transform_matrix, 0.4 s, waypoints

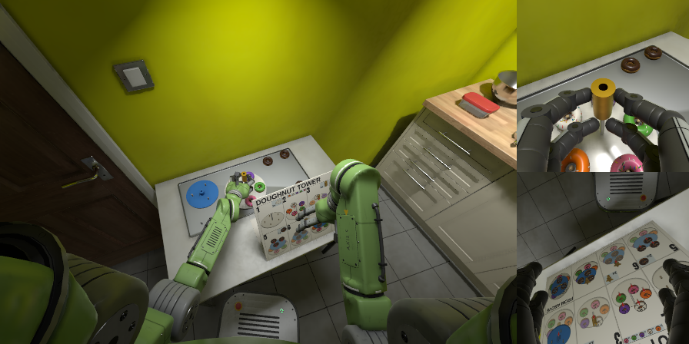R 348 -172 281, 0 0 -100, 0 100 0, 126, tips 18 -74 147, 18 74 147, -18 74 147, -18 -74 147. L 598 114 122, 85 -8 -52, -10 -100 0, 20, tips 19 17 147, 18 -18 147, -18 -11 145, -18 11 145. Base. Camera 104 6 884, 58 5 -81, 8 -100 0
right matrix: -1.000 0.000 -0.002 0.348 0.000 1.000 0.000 -0.172 0.002 0.000 -1.000 0.281; gripper: 0.126; thumb: 0.018 -0.074 0.147; index: 0.018 0.074 0.147; middle: -0.018 0.074 0.147; ring: -0.018 -0.074 0.147
left matrix: 0.518 -0.099 0.850 0.598 -0.052 -0.995 -0.084 0.114 0.854 -0.001 -0.521 0.122; gripper: 0.020; thumb: 0.019 0.017 0.147; index: 0.018 -0.018 0.147; middle: -0.018 -0.011 0.145; ring: -0.018 0.011 0.145
base: 0.000 0.000 0.000

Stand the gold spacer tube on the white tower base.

right matrix: -1.000 0.000 -0.001 0.349 0.000 1.000 0.000 -0.172 0.001 0.000 -1.000 0.280
left matrix: 0.530 -0.099 0.843 0.598 -0.056 -0.995 -0.081 0.114 0.846 -0.004 -0.532 0.115; gripper: 0.004; thumb: 0.019 0.013 0.146; index: 0.018 -0.012 0.145
